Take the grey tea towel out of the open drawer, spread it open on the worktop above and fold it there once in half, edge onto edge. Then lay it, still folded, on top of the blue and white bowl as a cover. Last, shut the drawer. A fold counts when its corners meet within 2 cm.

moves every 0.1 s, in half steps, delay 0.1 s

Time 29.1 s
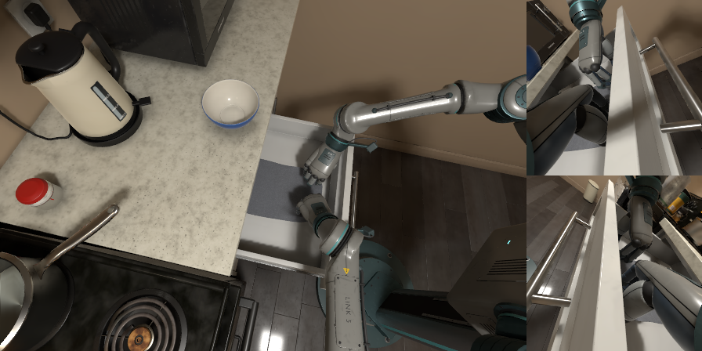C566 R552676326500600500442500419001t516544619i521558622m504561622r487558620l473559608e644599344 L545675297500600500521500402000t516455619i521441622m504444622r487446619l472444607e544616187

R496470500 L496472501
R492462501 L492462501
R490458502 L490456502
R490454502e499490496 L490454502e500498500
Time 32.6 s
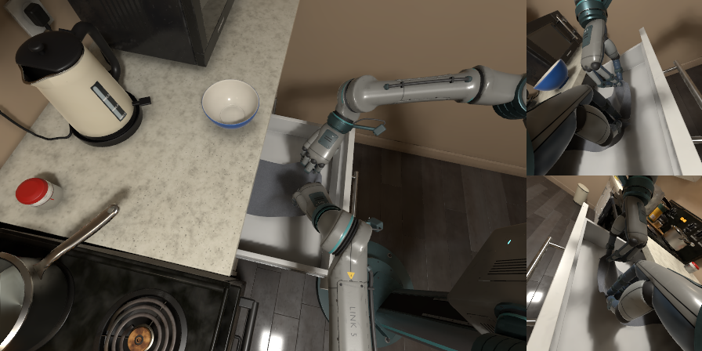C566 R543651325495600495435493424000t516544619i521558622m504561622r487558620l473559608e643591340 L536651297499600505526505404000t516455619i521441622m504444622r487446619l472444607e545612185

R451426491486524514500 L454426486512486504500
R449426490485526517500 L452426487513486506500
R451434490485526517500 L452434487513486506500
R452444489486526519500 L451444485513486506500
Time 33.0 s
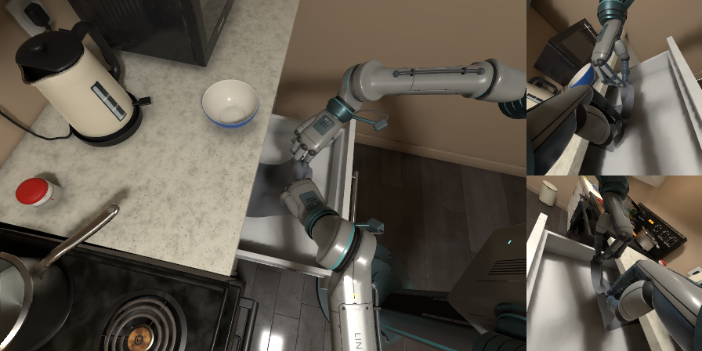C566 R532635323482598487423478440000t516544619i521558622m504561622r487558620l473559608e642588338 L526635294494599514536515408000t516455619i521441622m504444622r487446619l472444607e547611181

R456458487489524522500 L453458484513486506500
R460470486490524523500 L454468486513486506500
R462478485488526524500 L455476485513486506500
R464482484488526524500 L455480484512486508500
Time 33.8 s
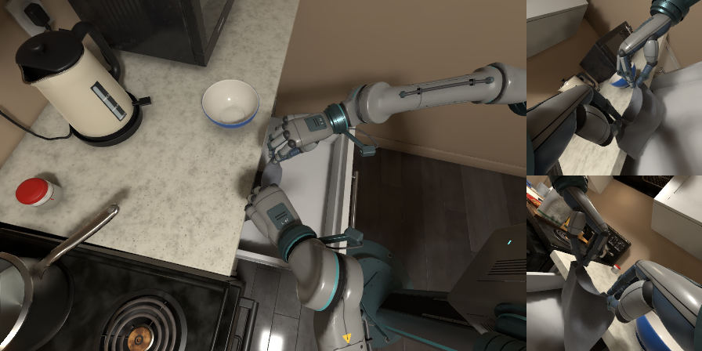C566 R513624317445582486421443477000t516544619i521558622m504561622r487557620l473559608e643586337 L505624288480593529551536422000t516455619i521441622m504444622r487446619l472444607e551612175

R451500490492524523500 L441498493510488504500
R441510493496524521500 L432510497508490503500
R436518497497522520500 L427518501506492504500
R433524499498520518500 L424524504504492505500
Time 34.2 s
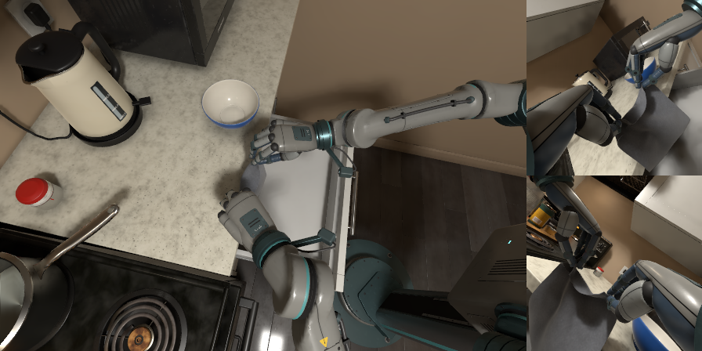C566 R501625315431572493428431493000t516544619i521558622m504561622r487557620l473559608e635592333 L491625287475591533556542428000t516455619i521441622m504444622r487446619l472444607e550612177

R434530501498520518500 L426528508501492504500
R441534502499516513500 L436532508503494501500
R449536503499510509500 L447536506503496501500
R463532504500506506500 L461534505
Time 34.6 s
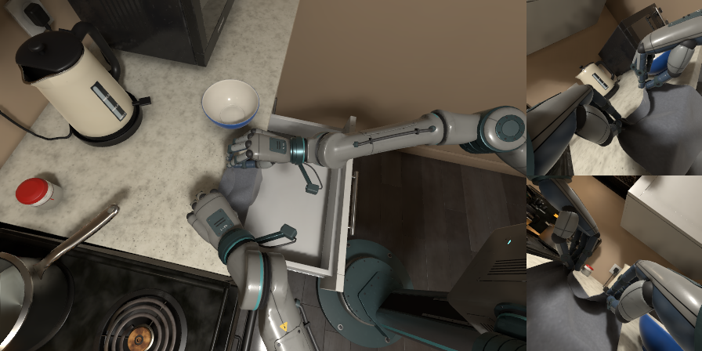C566 R487631316424565501435424501000t516544619i521558622m504561622r487557620l473559608e624607323 L476632289472590533558543431000t516455619i521441622m504445622r487446619l472444607e546612182

R474532504 L474530504
R484524504 L484522502
R493518503 L490514502
R496508501 L496506501
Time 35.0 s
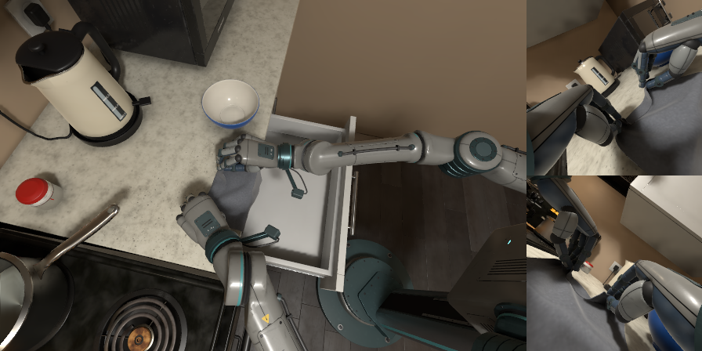C566 R483637317424565502435424502000t516544619i521558622m504561622r487557620l473559608e621616317 L472637289472590534558544431000t516455619i521441622m504445622r487446619l472444607e545612184

hold
L500500500
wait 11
R500498500t500496501i499502500m500503500r500504500l499504500
R500496500t499487503i500508501m500507501r500510500l499510500
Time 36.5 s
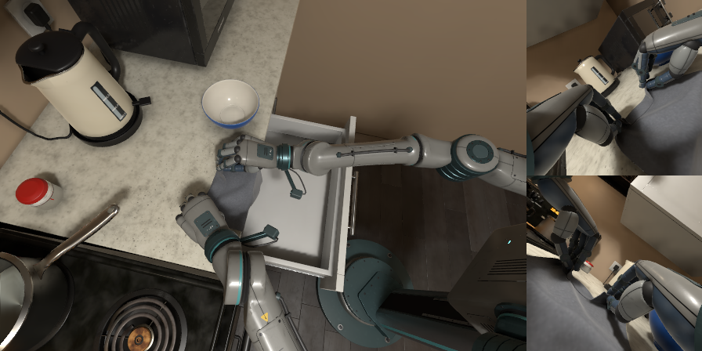C566 R483637317424564502436423502001t516544619i521558622m504561622r487558620l473559608e621617316 L472637289472590534558544432000t516455619i521441622m504445622r487446619l472444607e545612184

R500496500t499482503i500512501m500508501r500508499l500508500
Rr500508500l502505500
R501502502m500503500r500505500l500505500
R504504505
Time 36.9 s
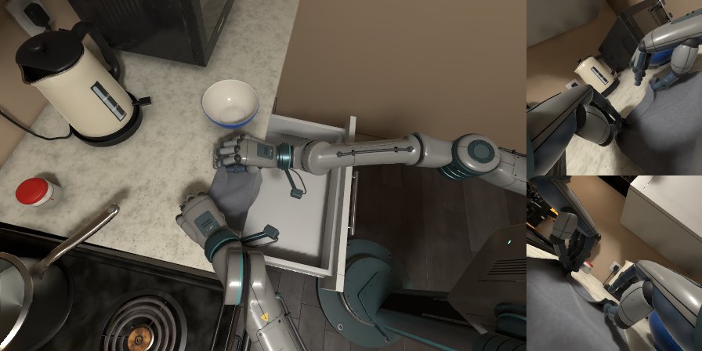C566 R483637317423564502436423502028t515527622i521569623m504569623r487568619l473569608e621617316 L472637289472590534558544432000t516455619i521441622m504445622r487446619l472444607e545612184

R506506504
Rl500501500
R500504500t500497501
Rt500496501
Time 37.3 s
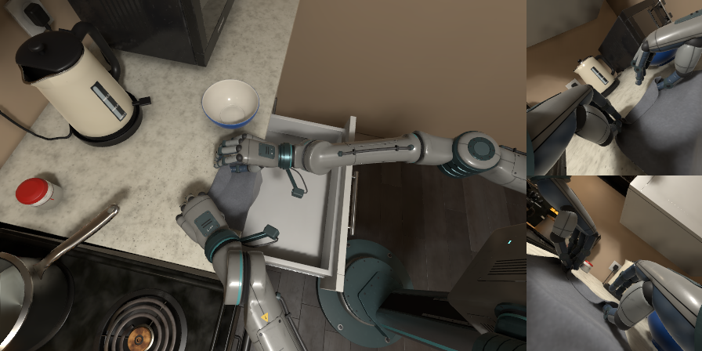C566 R484637318423564502436423502027t515528621i521570623m504570623r487570619l472572608e621617318 L472637289472590534558544432000t516455619i521441622m504445622r487446619l472444607e545612184

R500502500t500495501
Rt500494501
hold
Rt499493501 L499500503t500502500i500501500m500497500r500496501l500496501
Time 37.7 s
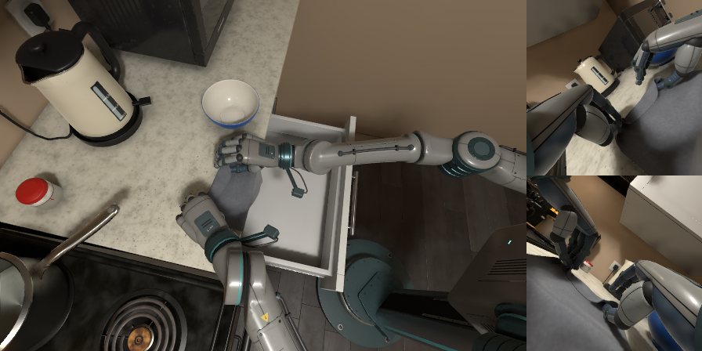C566 R484637318423564502436423502027t515528621i521570623m504570623r487570619l472572608e621617318 L472637289472590534558544432000t516455619i521441622m504445622r487446619l472444607e545612184

Lt499512502i500494501m500490501r500493500l499490501e498506501
Rt499492501 L497498503t499519503i500489501m500488501r500489500l500490501
Rt499492502 L496498506i500490501m500489501r500492499l500489500
L494496507t500510501i500494500r500492500
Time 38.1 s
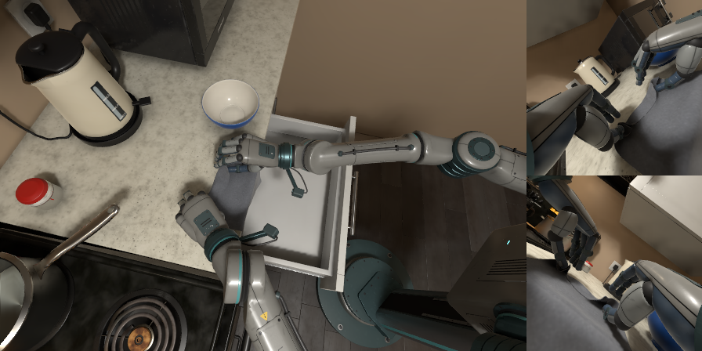C566 R484637318423564502436423502028t515527621i521570623m504570623r487570619l472572608e621617318 L471637290472590534558544432024t515471622i521432623m504432623r487435619l472433608e545613185

Rt499491502 L494498507t500504500r500494500
L493498509l500498500
L489500511
Rt499490501 L481500512
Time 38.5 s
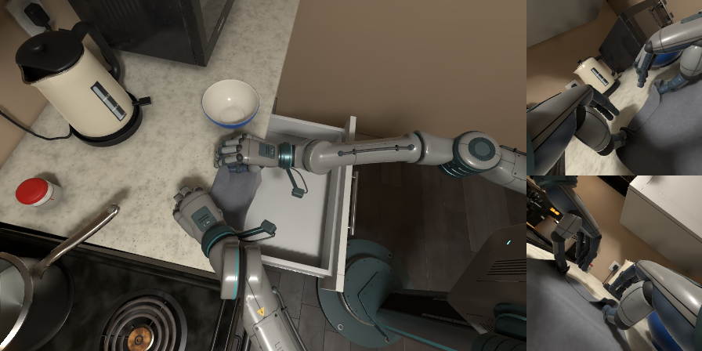C566 R484637318423564502436423502028t515527622i521570623m504570623r487570619l472572608e621616318 L470636292472590534558544431030t515475622i521430623m504430623r487429619l472428608e544612187

L475500512
L470500516
Rt499490502 L468500517
L468498517e488506529
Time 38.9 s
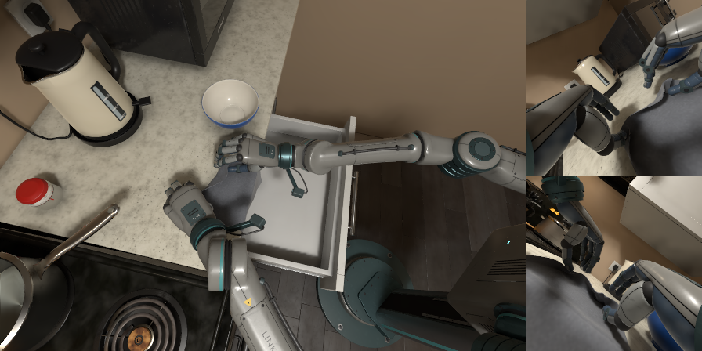C566 R484637318423564502436423502029t515526622i521570623m504570623r487570619l472572608e621616318 L464636295472590533558543431030t515475622i521430623m504430623r487429619l472428608e541612193

Rt499489502 L469494514
L477486511
L491470510
L513466510
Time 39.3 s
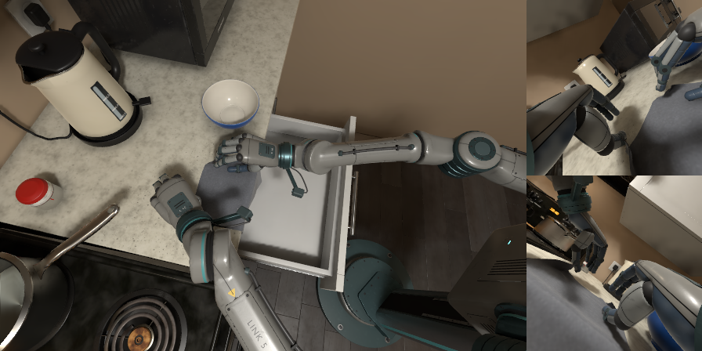C566 R484637318423564502436423502029t515526622i521570623m504570623r487570619l472572608e621616318 L459632298472590534558544431030t515475622i521430623m504430623r487429619l472428608e539612198

L535472512497500499500
L556492516494500496500
Rt499489501 L568508518493500494500
L558512516494500496500
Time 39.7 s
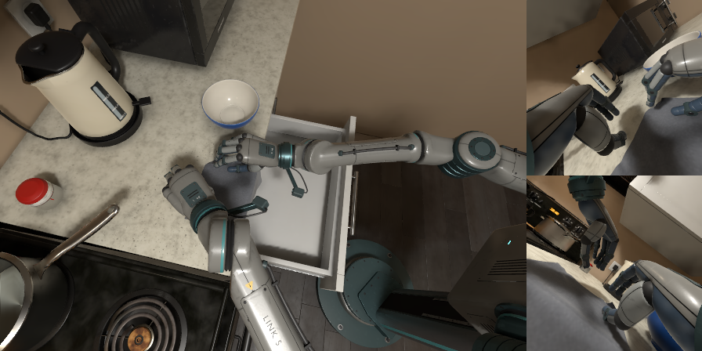C566 R484637318423564502436423502029t515526622i521570623m504570623r487570619l472572608e621616318 L469629300474591531559541430030t515475622i521430623m504430623r487429619l472428608e540610197

L541510512494500496500
Rt499489502 L522506506
L508504503
Rt499488502
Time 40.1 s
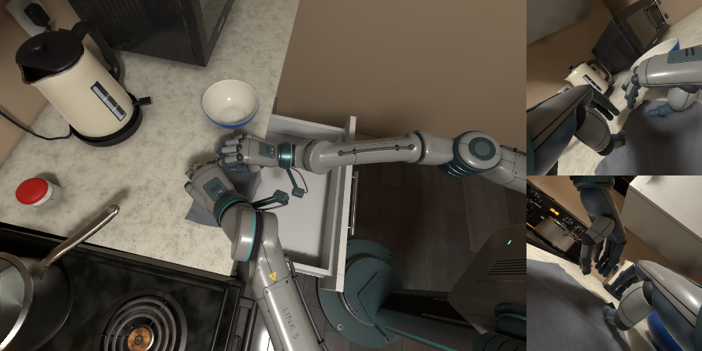C566 R484637318423564502436423502030t515525622i521570623m504570623r487570619l472572608e621616318 L477631302476593528560537429030t515475622i521430623m504430623r487429619l472428608e541610195

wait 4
L497502503
hold
hold
hold
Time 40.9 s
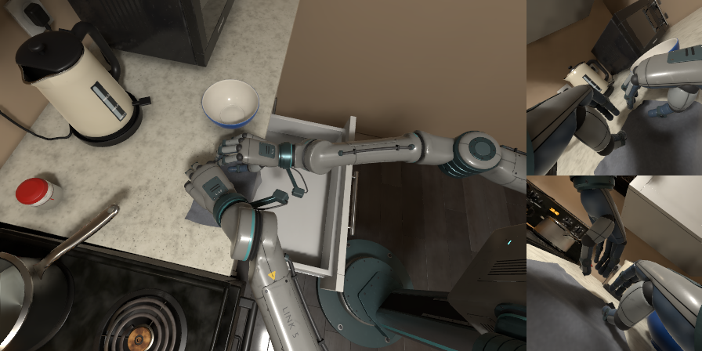C566 R484637318423564502436423502030t515525622i521570623m504570623r487570619l472572608e621616318 L476631302476593528560537429030t515475622i521430623m504430623r487429619l472428608e540610195

L484508509503498501500
L468516517503496503500
Rt499488501 L461528522503496503500
L463532521503496503500
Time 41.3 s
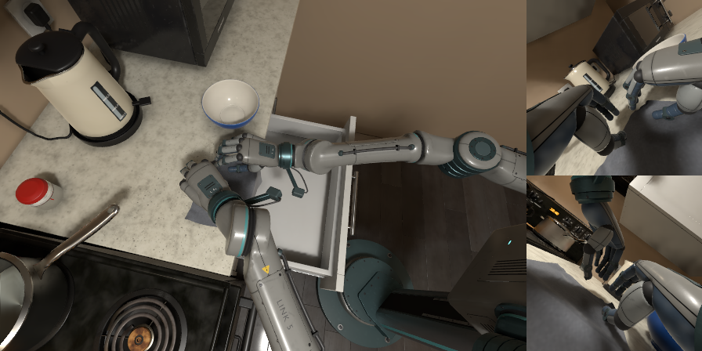C566 R484637318423564502436423502030t515525622i521570623m504570623r487570619l472572608e621616318 L471634305474592530561540431030t515475622i521430623m504430623r487429619l472428608e539610199

R500500500 L475532514
R506488500 L491530504e499514503
R520474503 L497520499
R535462507t499494501 L499512498500498500500t500502501
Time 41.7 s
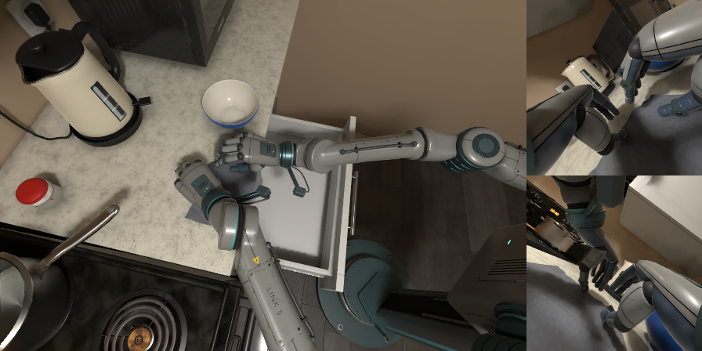C566 R486634318423564502436423502040t514515623i521570623m504570623r487570619l472572608e623611322 L468639307473591530561541432027t515472621i521430623m504430623r487429619l472428608e539612201

R557464514t500506499 L489510500500496500500
R577472515499498498500t501510499 L476510499501494502500t500505502
R587484517500494496500t501509499 L460508497501492504500t499507502
R588494515500490496500 L449508497504488505500
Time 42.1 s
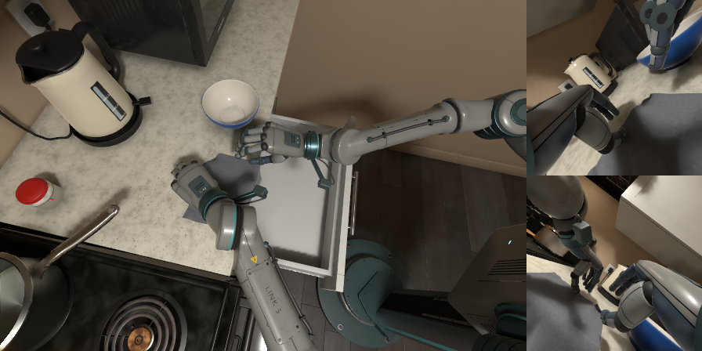C566 R502627321424565501435424501033t515523622i521570623m504570623r487570619l472572608e636596336 L464639307470591530563542435026t517471621i521430623m504430623r487429619l472428608e538612203

R589500514500488496500 L440508496505486507500t497508502
R589500514500488496500t500501500 L439510494505486507500t497508502
R571500510499490496500 L441510493503486507500t497509502
R549500509 L439510494503486507500
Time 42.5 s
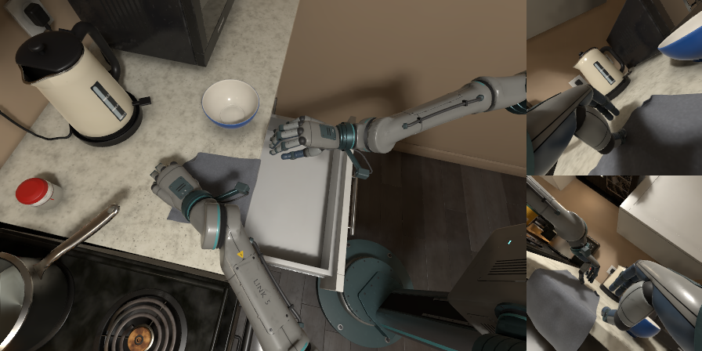C566 R521626323425566495434425496031t515524622i521570623m504570623r487570619l472572608e653592348 L452638306463588530567548444028t516473622i521430623m504430623r487429619l472428608e537613209

R521502504501496497500 L438510495505486507500t497509502
R505502502 L438512495504486505500
L439512494504486505500t497509501
L446512494503488507500
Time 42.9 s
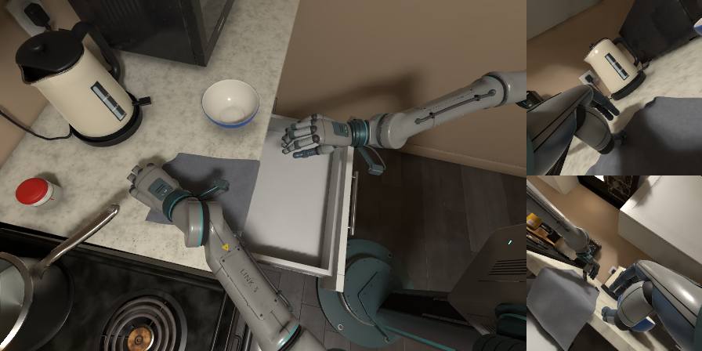C566 R524626323426567495433426495031t515524622i521570623m504570623r487570619l472572608e656592349 L439638305457585530571552452029t516474622i521430623m504430623r487429619l472428608e537613217

L462510496502490506500t497509501
R496502500 L480504497
L497486499e499504498
L513468499
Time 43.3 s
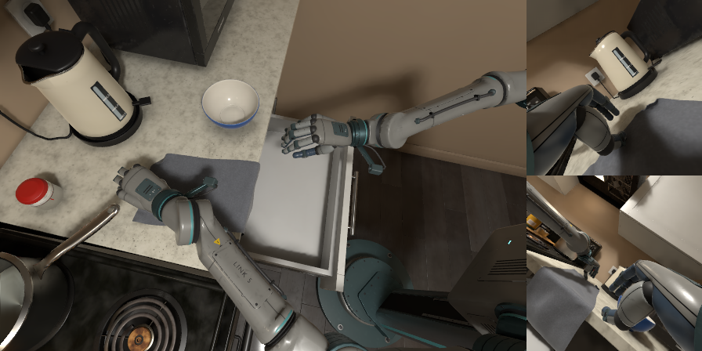C566 R524627323426567495433426495031t515524622i521570623m504570623r487570619l472572608e656592349 L435637304454584529572554456035t514479623i521430623m504430623r487429619l472428608e537613220

L536460499497504499500t499501500
L558464499497508497500t501495500
L577480499495514493500t502494499
L586494500494516491500t502495499
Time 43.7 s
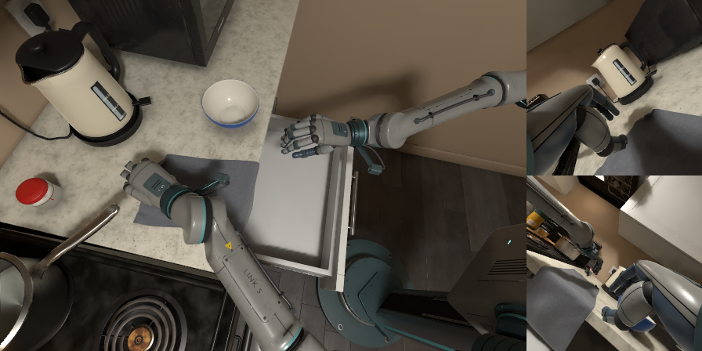C566 R524626323426567494433426495031t515524622i521570623m504570623r487570619l472572608e656592349 L447630304458586529570552451033t514478623i521430623m504430623r487429619l472428608e537611210

L575498500494514491500
L556500499495510493500
L530500501
L509500501499504498500
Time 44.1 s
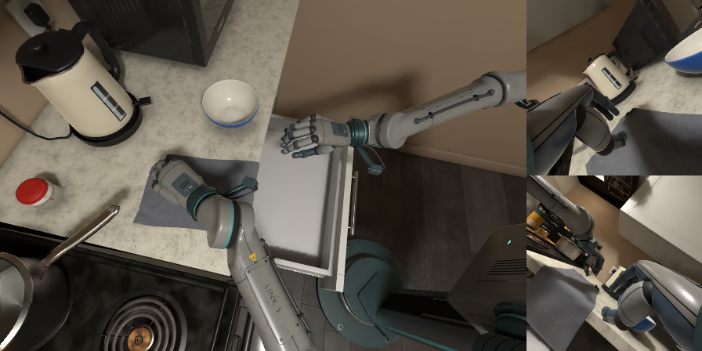C566 R524626323426567494433426495031t515524622i521570623m504570623r487570619l472572608e656592349 L459629304463588530568547444031t515476622i521430623m504430623r487429619l472428608e538610203

hold
L500502500
L499502503
L487504511504498505500
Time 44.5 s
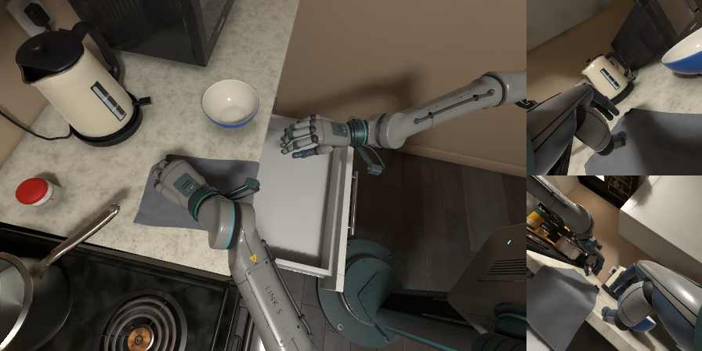C566 R524627323426567495433426495031t515524622i521570623m504570623r487570619l472572608e656592349 L459630304464588530568547443031t515475622i521430623m504430623r487429619l472428608e538610203

L473508524508496510500
L457514537512494514500
L445520546516494519500
L451524543514494518500
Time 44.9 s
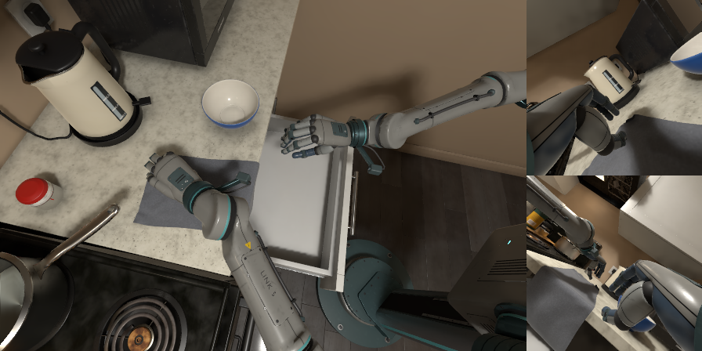C566 R524627323426567495433426495031t515524622i521570623m504570623r487570619l472572608e656592349 L450632312454581536564559450031t515475622i521430623m504430623r487429619l472428608e537613212

L460524535509496512500e499526552
L471518529505498507500
L477514522
L477508522
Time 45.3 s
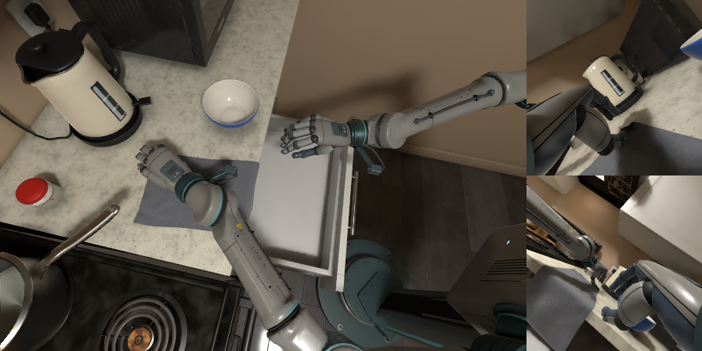C566 R524627323426567495433426495031t515524622i521570623m504570623r487570619l472572608e656592349 L442636319449577538562564454031t515475622i521430623m504430623r487429619l472428608e537616222

L474504526
L472500528
L472498528
L474492526
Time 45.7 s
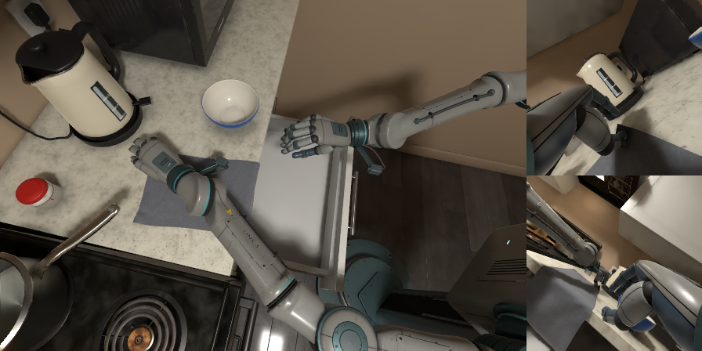C566 R524627323426567495433426495031t515524622i521570623m504570623r487570619l472572608e656592349 L437637324449577538562564454031t515475622i521430623m504430623r487429619l472428608e539614236

L480486519
L494474507
L511470489499500498500
L529478469495498493500
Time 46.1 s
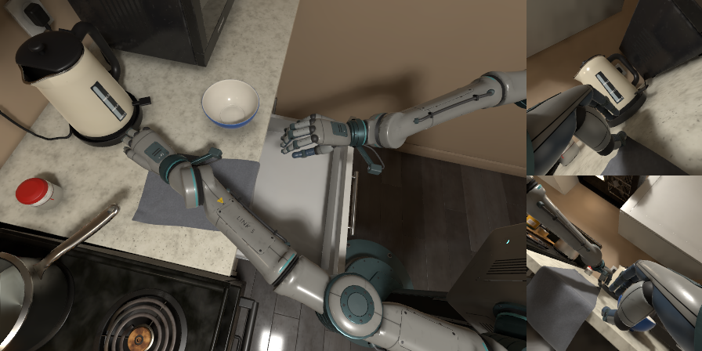C566 R524627324426567494433426495031t515524622i521570623m504570623r487570619l472572608e656592349 L436632326449578538562563453031t515475622i521430623m504430623r487429619l472428608e540611240

L544488454494498490500
L558492445491498488500
L565496437490500487500
L562496441490500487500
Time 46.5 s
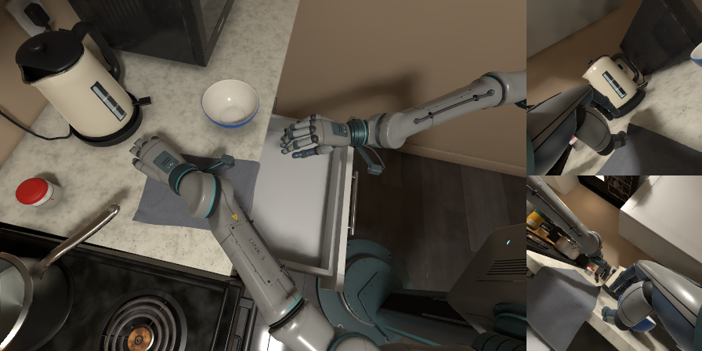C566 R524627323426567494433426495031t515524622i521570623m504570623r487570619l472572608e656592349 L447630314455583533567556452031t515475622i521430623m504430623r487429619l472428608e537607218

L551498454491500488500
L532500472
hold
hold
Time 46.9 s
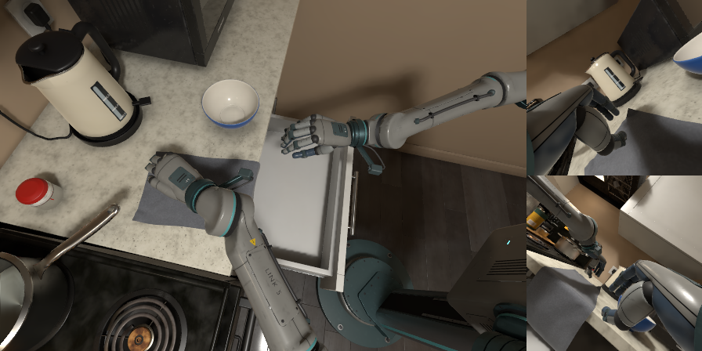C566 R524627323426567494433426495031t515524622i521570623m504570623r487570619l472572608e656592349 L455630307459586530570551450031t515475622i521430623m504430623r487429619l472428608e538606208

L500500500499500498500
hold
hold
hold
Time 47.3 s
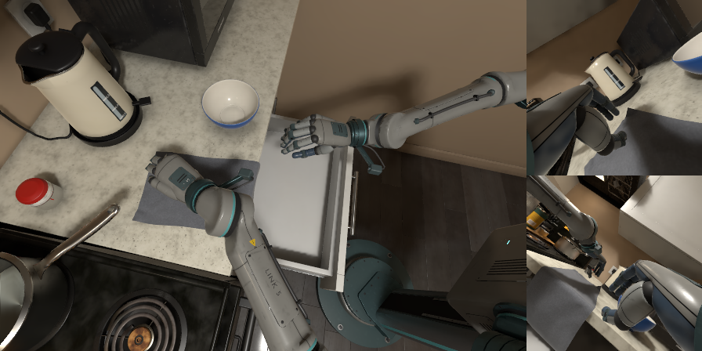C566 R524627323426567495433426495031t515524622i521570623m504570623r487570619l472572608e656592349 L455630307459587529570550450031t515475622i521430623m504430623r487429619l472428608e538606208

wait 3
L517506493499502498500
L533514487497504497500
L544520480496504495500
L548528481495504493500
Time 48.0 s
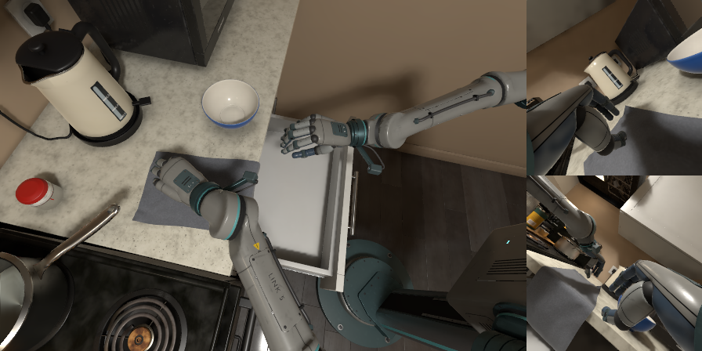C566 R524627323426567494433426495031t515524622i521570623m504570623r487570619l472572608e656592349 L458631306461587529570549448031t515475622i521430623m504430623r487429619l472428608e538606205

L535534486
L515534494
L500524500
L487514501500498500500
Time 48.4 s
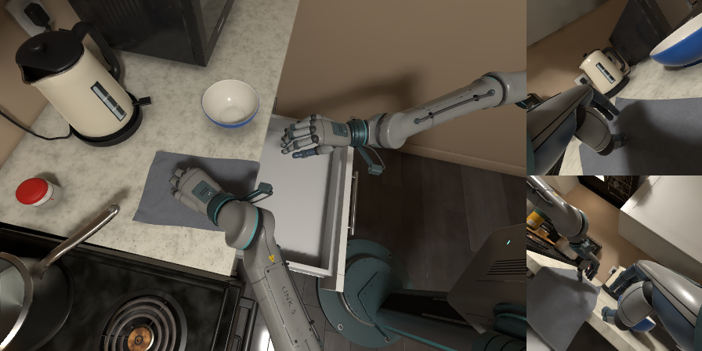C566 R524627323426567494433426495031t515524622i521570623m504570623r487570619l472572608e656592349 L466638303463589528570546446029t515474621i521430623m504430623r487429619l472428608e540608199

L472510500500496500500
L459508499501494502500
L452508500501492504500t499505502
L452508500501490504500
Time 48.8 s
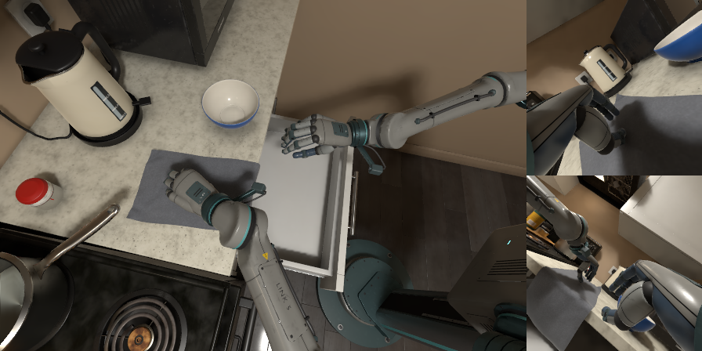C566 R524626323426567495433426495031t515524622i521570623m504570623r487570619l472572608e656592349 L460638303462588527572547449027t516471621i521430623m504430623r487429619l472428608e539608203

L453506501501492504500t498507502
L452508500501492504500t498507502e495508526
L452508500501492504500t498507502e494512528
L450508498501490504500t498508502e496504532
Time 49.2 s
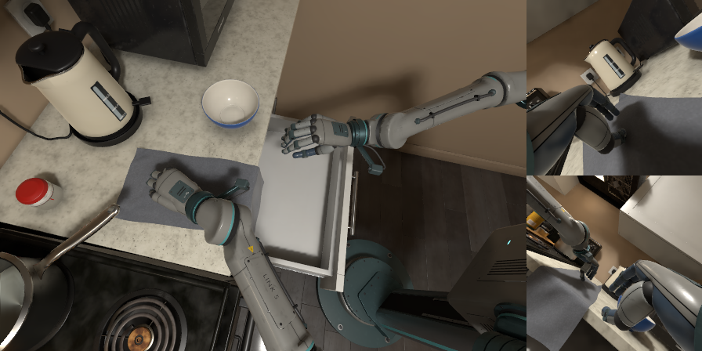C566 R524626323426567495433426495031t515524622i521570623m504570623r487570619l472572608e656592349 L450638303458587526574550454028t516472622i521430623m504430623r487429619l472428608e537609209

L450510498502490506500t497508501e497502531
L451510500502492506500e498504533
L452510500501492504500t497508501e496508538
L452510498501490504500
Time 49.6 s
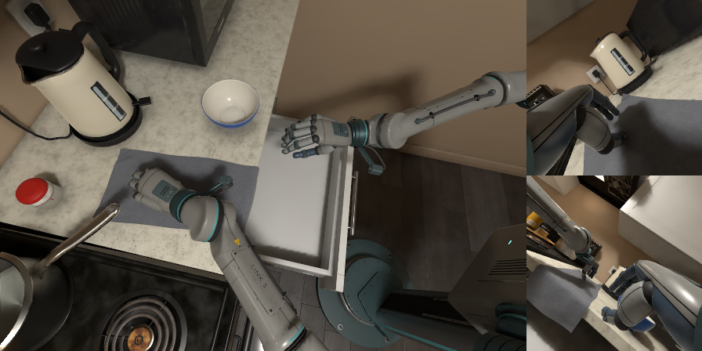C566 R524626323426567495433426495031t515524622i521570623m504570623r487570619l472572608e656592349 L440638303454585525575552460029t515474622i521430623m504430623r487429619l472428608e537609216

L459510499501492504500
L470510499t498508502
L480510499499498503500
Lt498509502
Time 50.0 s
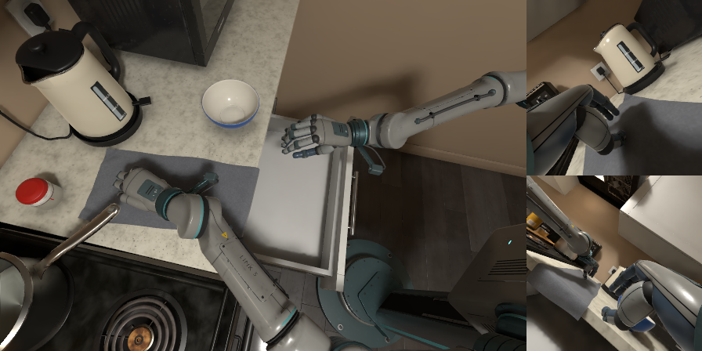C566 R524626323426567495433426495031t515524622i521570623m504570623r487570619l472572608e656592349 L434638302452584524576554463030t515474622i521430623m504430623r487429619l472428608e537610221

hold
hold
hold
Lt499509501
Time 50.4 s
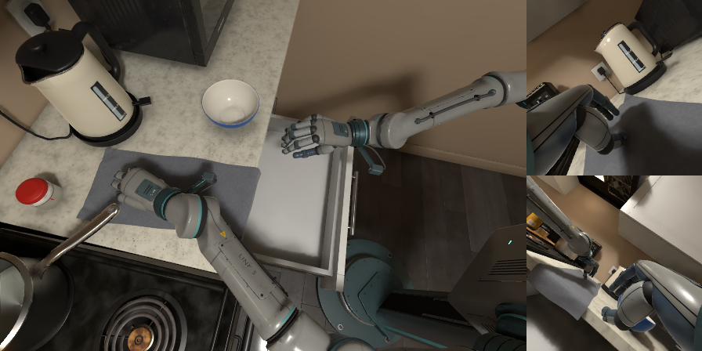C566 R524626323426567495433426495031t515524622i521570623m504570623r487570619l472572608e656592349 L433637302451584524575554463030t515475622i521430623m504430623r487429619l472428608e537610221

hold
hold
hold
hold
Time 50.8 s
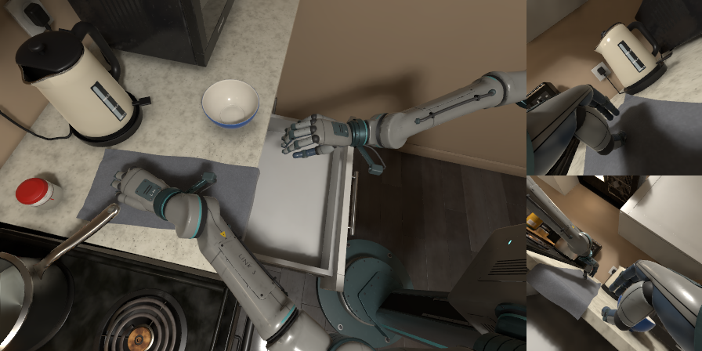C566 R524626323426567495433426495031t515524622i521570623m504570623r487570619l472572608e656592349 L433638302451584524575554463030t515475622i521430623m504430623r487429619l472428608e537610221

hold
hold
hold
hold
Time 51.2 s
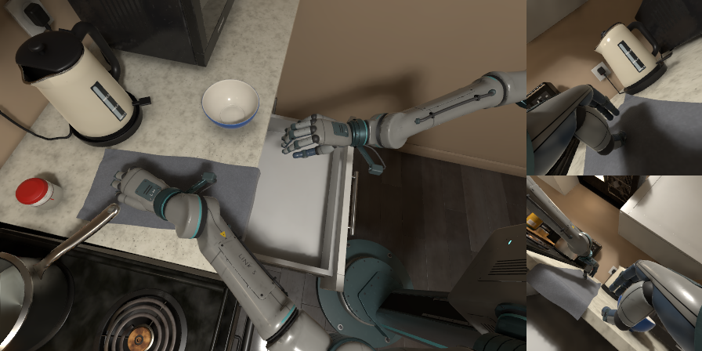C566 R524626323426567495433426495031t515524622i521570623m504570623r487570619l472572608e656592349 L433638302451584524575554463030t515475622i521430623m504430623r487429619l472428608e537610221

hold
R475504497 L496504501t499509501
R451506491500502500500 L499494503499502498500
R427510484500504500500 L502482506499504496500
R412510479500506500500 L509472505497504497500t500504501
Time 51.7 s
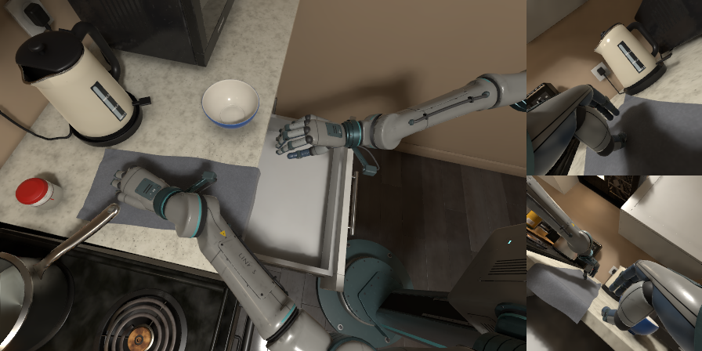C566 R517627322426567495433426495031t515524622i521570623m504570623r487570619l472572608e648594345 L433637303452585524576553462036t514480623i521430623m504430623r487429619l472428608e537608222

R411510475 L521476509t501496500
R416514473 L530488512499502498500t501493499
R428520475 L532504515t501493499
R442526478 L527514515
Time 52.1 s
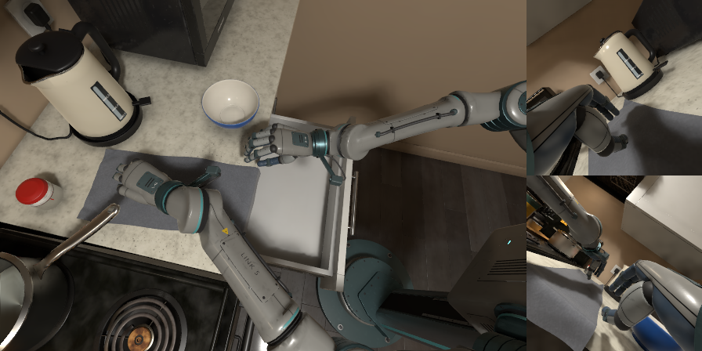C566 R500630318426567496433426497031t515524622i521570623m504570623r487570619l472572608e635598335 L438633305454586524576552460034t514479623i521430623m504430623r487429619l472428608e537607220

R467530487 L519524510
R488532496 L510528504
R497524499 L503522501
R495514493 L497514499
